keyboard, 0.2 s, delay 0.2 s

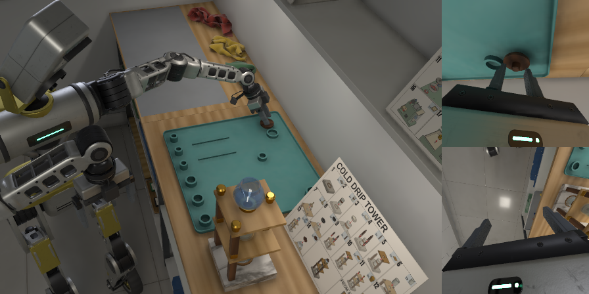R -230 844 658, 0 100 0, 77 0 63, 110. L 228 1163 1382, 49 87 -11, 21 1 98, 38. Base. Camera 1205, 3 69 72, 100 -4 0

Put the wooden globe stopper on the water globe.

L> f1
